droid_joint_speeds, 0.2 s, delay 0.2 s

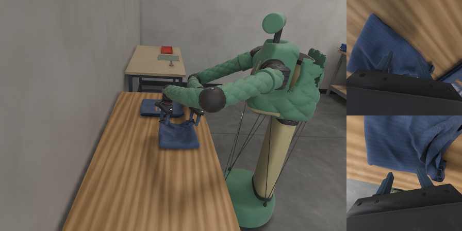R joints 61 8 -83 114 -124 102 62, 521 218 124, 12 4 -99, 60 -80 4, 60. L joints 90 51 -109 113 75 -74 -77, 720 252 124, 9 7 -99, 61 -79 0, 60. Torso joints 750. Base. Camera 523 1622 910, 9 -88 -47, -99 -13 6

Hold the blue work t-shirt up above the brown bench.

[0.00, -0.19, -0.03, -0.23, 0.10, -0.02, 0.55, 0.45, -0.01, 0.17, -0.03, -0.04, 0.14, 0.11, -0.79, 0.46, -0.008, 0.000, 0.000, 0.00]
